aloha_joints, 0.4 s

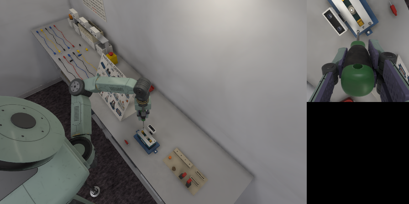R joints -57 109 62 114 60 106 67, 601 -34 233, 0 0 -100, -74 67 0, 30. Torso joints 613. Base. Camera 232 -424 1094, 45 39 -81, 68 -73 3
[-1.002, 1.903, 1.083, 1.988, 1.046, 1.845, 1.164, 0.25, 0.613, 0.000, 0.000, 0.000]

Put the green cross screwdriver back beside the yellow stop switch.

[-1.018, 1.925, 1.055, 1.981, 1.018, 1.865, 1.143, 0.00, 0.613, 0.000, 0.000, 0.000]
